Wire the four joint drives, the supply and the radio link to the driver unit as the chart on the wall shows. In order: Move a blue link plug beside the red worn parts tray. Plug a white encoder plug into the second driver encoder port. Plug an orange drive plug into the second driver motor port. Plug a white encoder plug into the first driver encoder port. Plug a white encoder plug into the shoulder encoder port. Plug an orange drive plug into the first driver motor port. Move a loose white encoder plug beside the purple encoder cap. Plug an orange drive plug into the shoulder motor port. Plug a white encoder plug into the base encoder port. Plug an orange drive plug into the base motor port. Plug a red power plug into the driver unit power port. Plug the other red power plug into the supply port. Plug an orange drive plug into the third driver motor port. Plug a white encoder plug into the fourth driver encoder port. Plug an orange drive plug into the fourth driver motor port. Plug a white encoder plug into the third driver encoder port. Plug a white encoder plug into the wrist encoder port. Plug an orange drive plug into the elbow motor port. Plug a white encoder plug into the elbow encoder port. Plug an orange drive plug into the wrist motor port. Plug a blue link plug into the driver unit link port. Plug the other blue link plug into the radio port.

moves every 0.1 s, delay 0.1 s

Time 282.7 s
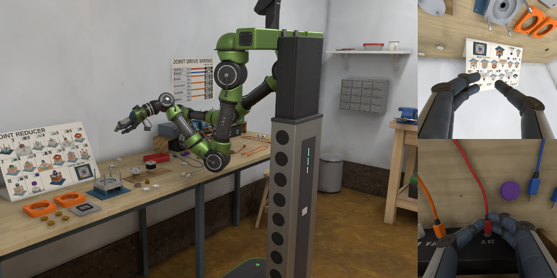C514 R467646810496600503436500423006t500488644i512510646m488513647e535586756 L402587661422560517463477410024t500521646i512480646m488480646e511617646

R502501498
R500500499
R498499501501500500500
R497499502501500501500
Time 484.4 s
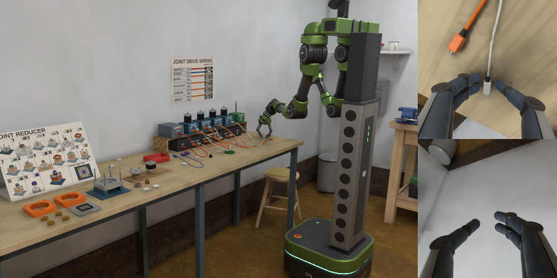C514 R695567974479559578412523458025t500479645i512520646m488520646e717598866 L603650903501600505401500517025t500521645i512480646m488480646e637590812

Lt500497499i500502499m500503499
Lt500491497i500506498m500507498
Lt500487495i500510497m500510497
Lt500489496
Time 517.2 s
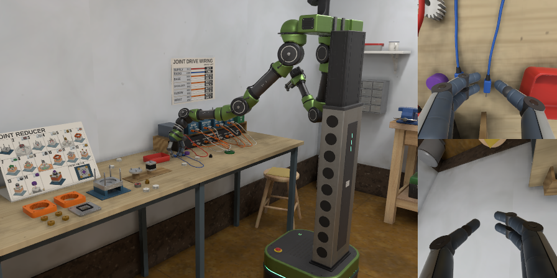C514 R651567932477559577413523456025t500479645i512520646m488520646e675598824 L454650778497600504423500436024t500521645i512480646m488480646e547574755

hold
Li500500501
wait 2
L501502499t500496500i500504500m500505500
hold
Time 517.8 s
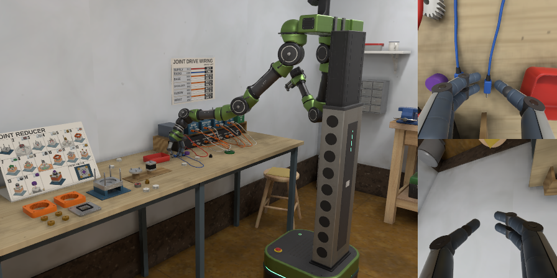C514 R652567932477559577413523456025t500479645i512520646m488520646e675598824 L454650778497600504423500436024t500521645i512480646m488480646e546574755

Lt500496500
Lt500496500i500504500m500505500
Lt500496500m500505500
Lt500496500i500504500m500505500
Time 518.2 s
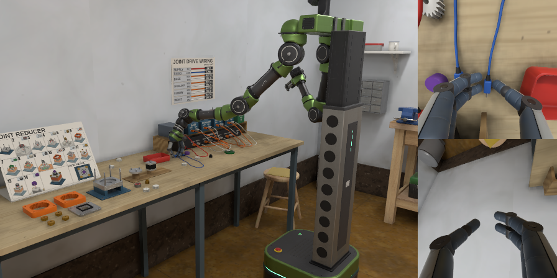C514 R652567932477559577413523456025t500479645i512520646m488520646e675598824 L454651778497600504423500436016t500517645i512483646m488485647e546574755

Lt500496500i500504501m500505500
Lt500501500m500500499
Lt500501500i500504501
L502502499i500505500m500499500
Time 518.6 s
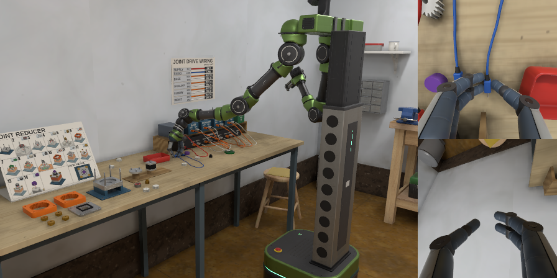C514 R651567932477559577413523456025t500479645i512520646m488520646e675598824 L453650778496600504423500436010t500515646i512487646m488488647e546574755

Li500505500
Li500505500
Li500505500
Lt500497499i500501499m500503499
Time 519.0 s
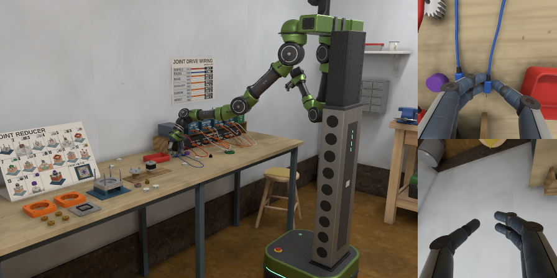C514 R652567932477559577413523456025t500479645i512520646m488520646e675598824 L454650779497600504423500436010t500516646i512490647m488487647e546574755

Lt500494498i500503498m500505498
Lt500491496i500505497m500507497
Lt500492497
Lm500505498
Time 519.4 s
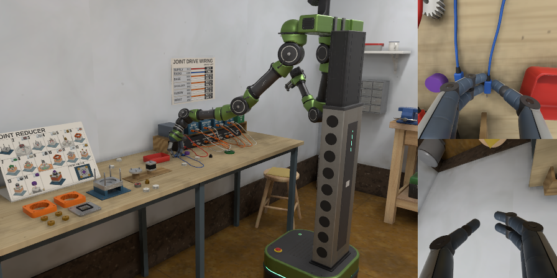C514 R651567932477559577413523456025t500479645i512520646m488520646e675598824 L454651778497600504423500436008t500514645i512491646m488488646e546574755

Lt500494498
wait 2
L501496499t500490496i500508497m500508497
L502489499t500487495i500510497m500510496
L501477499m500511496
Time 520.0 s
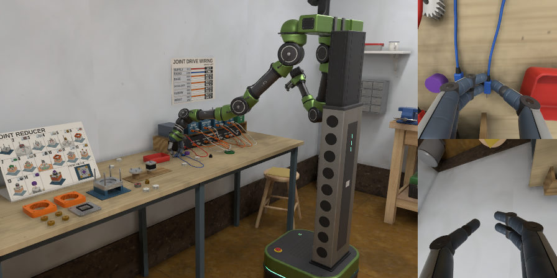C514 R651567932477559577413523456025t500479645i512520646m488520646e675598824 L454650778497600504423500436007t500514644i512491646m488489646e547574755

L501466499i500510496
L502454499499499504500
L503445500499498508500
L504439501498497510500
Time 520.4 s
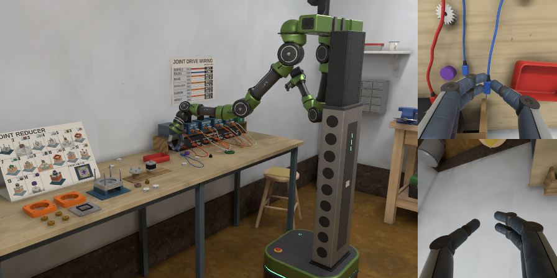C514 R651567931477559577413523456025t500479645i512520646m488520646e675598824 L454640778495600504423499436006t500513644i512491646m488489646e549576754

L503437501498497511500
L503436502499497511500
L503436503499497510500
L504437504499496510500
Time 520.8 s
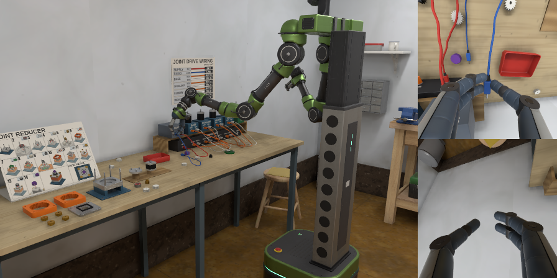C514 R651567932477559577413523456025t500479645i512520646m488520646e675598824 L454615779480598502427486433006t500513644i512491646m488489646e555580754

L504437505500496510500
L504437505500497510500
L504436505500497510500
L504437505501497511500
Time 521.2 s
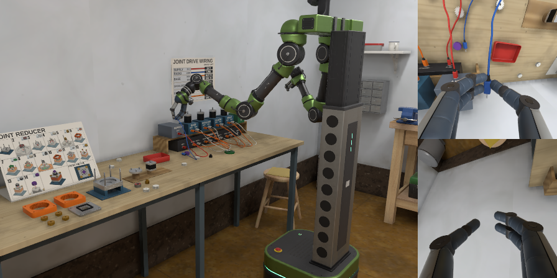C514 R651567932477559577413523456025t500479645i512520646m488520646e675598824 L455592781467594501432477430006t500513644i512491646m488489646e555580756

L504437505501496511500
L504437504502496511500
L504436503502496511500
L504437502502497511500
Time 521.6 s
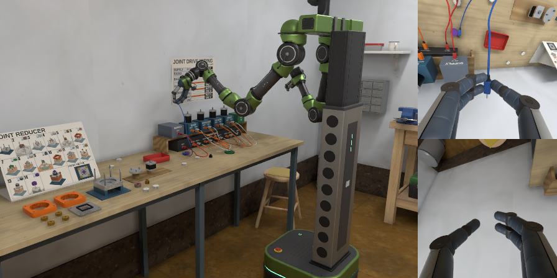C514 R651567932477559577413523456025t500479645i512520646m488520646e675598824 L456568783454589500440469426006t500513644i512491646m488489646e553576760

L505437501502497512500
L505438500502496511500
L504437499502496511500
L503437499501496510500
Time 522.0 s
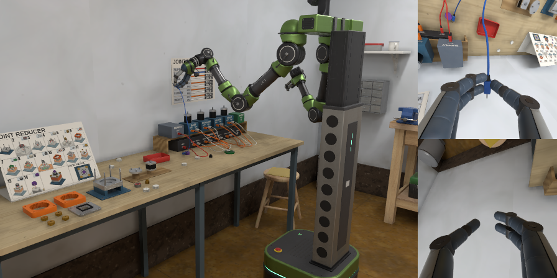C514 R651567932477559577413523456025t500479645i512520646m488520646e675598824 L457549783443583501446464424006t500513644i512491646m488489646e549571765

L503437499500496509500
L503437498500496508500
L504437497499496507500
L509441492499495508500
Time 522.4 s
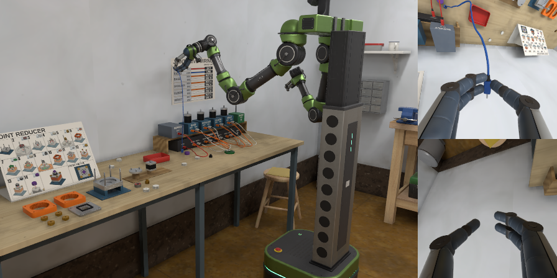C514 R651567932477559577413523456025t500479645i512520646m488520646e675598824 L457523783433575498456459420006t500513644i512491646m488489646e543562771

L516446486500495509500
L524456478501494509500
L530466472501494509500
L533479469501493508500
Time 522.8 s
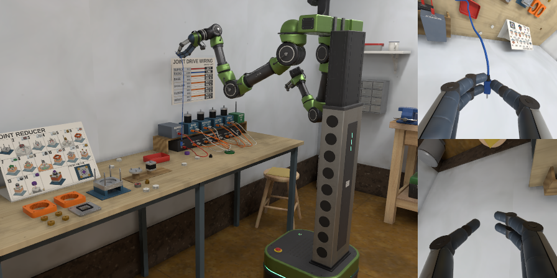C514 R651567932477559577413523456025t500479645i512520646m488520646e675598824 L463504778426567494466455418006t500513644i512491646m488489646e539553776

L534489468500493506500
L534497468500493505500
L533500469499493505500
L533500469499493505500
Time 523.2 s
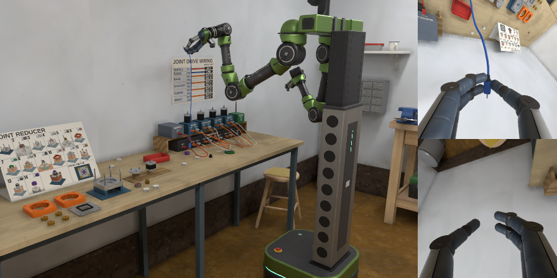C514 R651567932477559577413523456025t500479645i512520646m488520646e675598824 L475500766422561488476453415006t500513644i512491646m488489646e541556775

L533500469500493504500
L534500468500493504500
L534500468501493504500
L533500468501493504500
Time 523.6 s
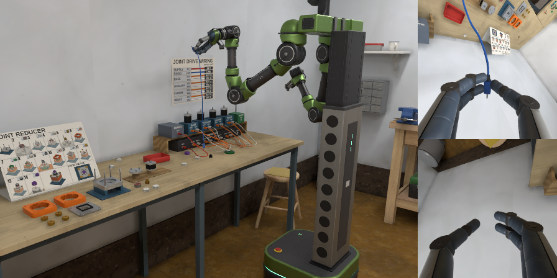C514 R651567932477559577413523456025t500479645i512520646m488520646e675598824 L485500756420557482485452414006t500513644i512491646m488489646e544561773

L532500470501493504500
L526500475500494503500
L520500481499495501500
L511500489499496500500
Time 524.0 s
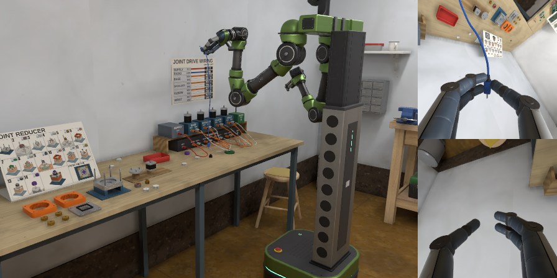C514 R651567932477559577413523456025t500479645i512520646m488520646e675598824 L497500745418552476495452412006t500513644i512491646m488489646e546565772

hold
hold
L501499499
hold
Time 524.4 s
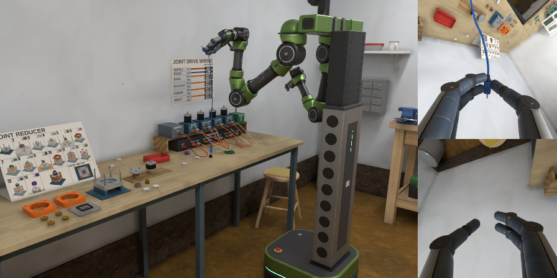C514 R651567932477559577413523456025t500479645i512520646m488520646e675598824 L499500743419553473498451413006t500513644i512491646m488489646e546565772

hold
hold
hold
L501499498
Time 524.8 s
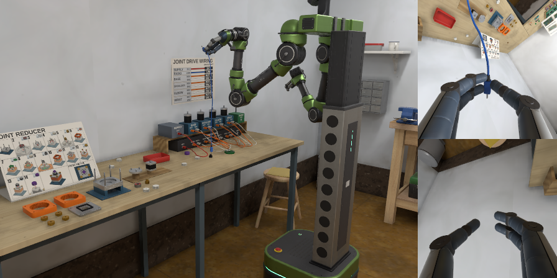C514 R651567932477559577413523456025t500479645i512520646m488520646e675598824 L499500743419553473498451413006t500513644i512491646m488489646e546565772

hold
hold
hold
hold
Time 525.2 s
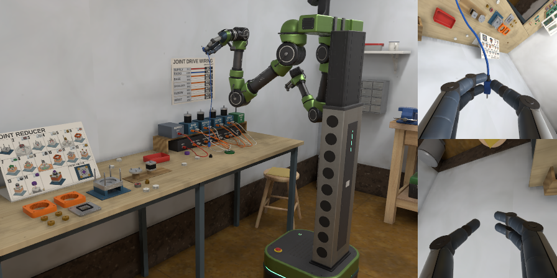C514 R651567932477559577413523456025t500479645i512520646m488520646e675598824 L499500743419553473498451413006t500513644i512491646m488489646e546565772

hold
B500497500
B500490500
B500481500
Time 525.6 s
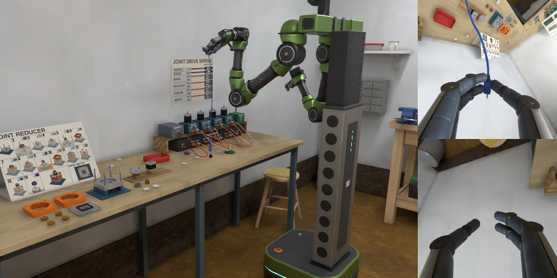C514 R652567932477559577413524456025t500479645i512520646m488520646e675598824 L499500743419553473497451413006t500513644i512491646m488489646e546565772

B500473500
B500466500
L505498503 B500459499
B500453499
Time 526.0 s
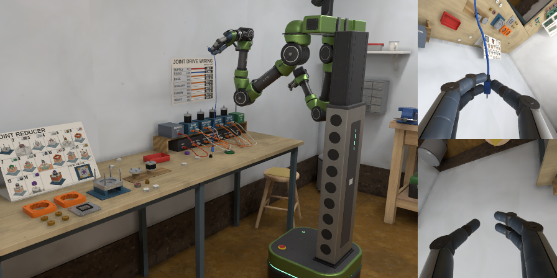C514 R661567941477559577413523456025t500479645i512520646m488520646e683598832 L508500752419553473498451413006t500513644i512491646m488489646e554565780

B500448500
B500444500
B500439500
B500436500
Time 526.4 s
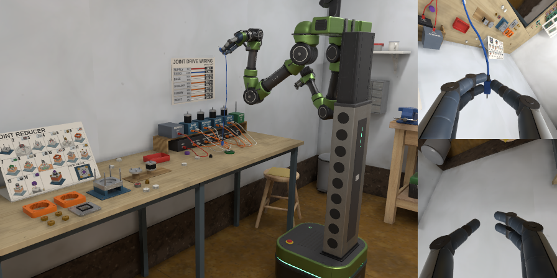C514 R677567958477559577413524456025t500479645i512520646m488520646e698598849 L524500769419553473497451413006t500513644i512491646m488489646e569565796

B500434500
B500433499
B500432499
B500434499
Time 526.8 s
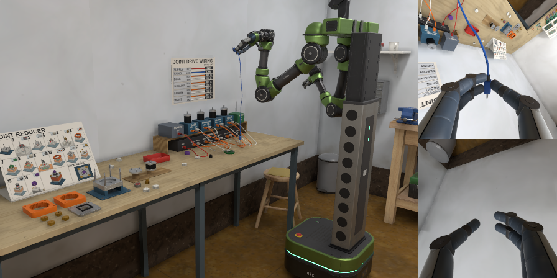C514 R697567980477559577413523456025t500479645i512520646m488520646e718598870 L544500792419553473497451413006t500513644i512491646m488489646e589565818

B500436500
B500438500
B500441500
B500446499
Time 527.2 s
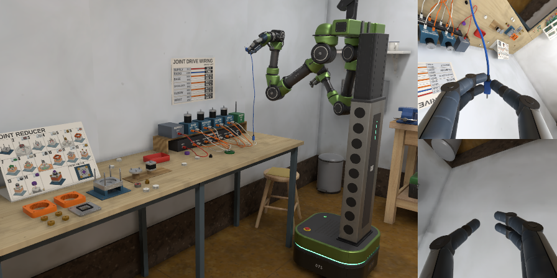C514 R716567999477559577413523456025t500479645i512520646m488520646e737598891 L563500812419552473497451413006t500513644i512491646m488489646e608565839

B500452499
B500458500
B500465500
B500472500
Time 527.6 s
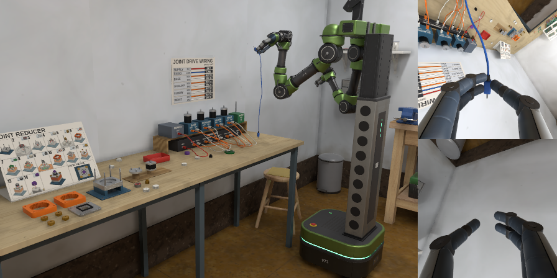C514 R731567999477560577413523457025t500479645i512520646m488520646e752598906 L577500828419552473497451413006t500513644i512491646m488489646e623565854

B500479500
B500487500
hold
hold
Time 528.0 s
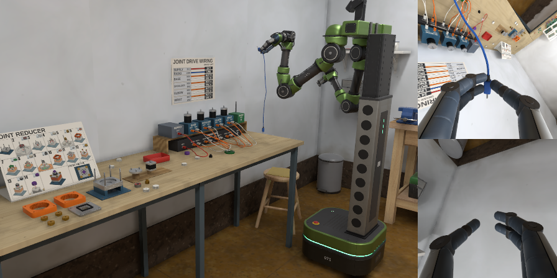C514 R736567999477560577413523457025t500479645i512520646m488520646e759598913 L583500833419552473497451413006t500513644i512491646m488489646e630565861

hold
hold
hold
hold
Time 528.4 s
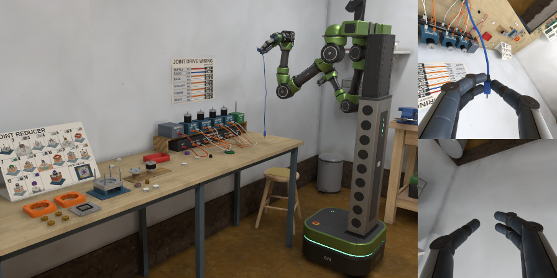C514 R735567999478559577413523457025t500479645i512520646m488520646e759598913 L582500832419553473497451413006t500513644i512491646m488489646e630565862

hold
hold
hold
hold
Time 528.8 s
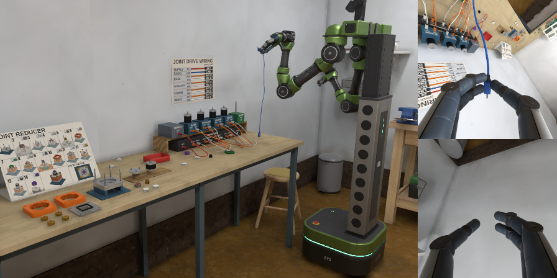C514 R736567999477559577413523457025t500479645i512520646m488520646e759598913 L582500833419552473497451413006t500513644i512491646m488489646e630565862

hold
hold
hold
hold
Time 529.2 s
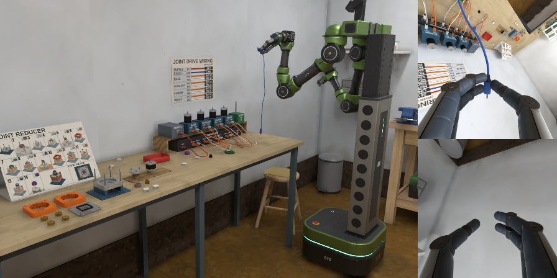C514 R736567999478559577413523457025t500479645i512520646m488520646e759598913 L582500833419553473497451413006t500513644i512491646m488489646e630565862

hold
hold
hold
hold
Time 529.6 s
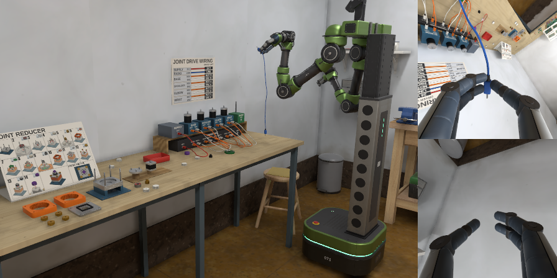C514 R736567999478559577413523457025t500479645i512520646m488520646e759598913 L582500833419553473497451413006t500513644i512491646m488489646e630565862

hold
hold
hold
hold
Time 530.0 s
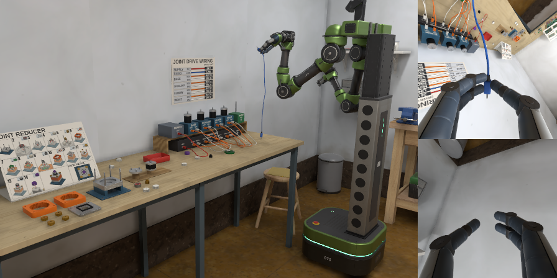C514 R736567999478559577413523457025t500479645i512520646m488520646e759598913 L582500833419553473497451413006t500513644i512491646m488489646e630565862

hold
hold
hold
hold
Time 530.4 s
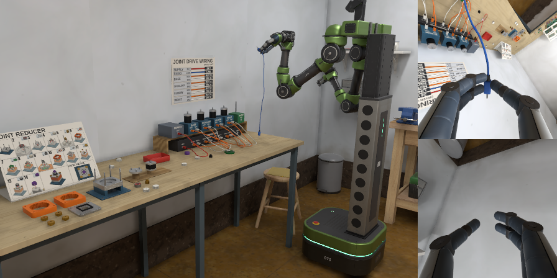C514 R736567999478559577413523457025t500479645i512520646m488520646e759598913 L582500833419553473497451413006t500513644i512491646m488489646e630565862

hold
hold
hold
hold
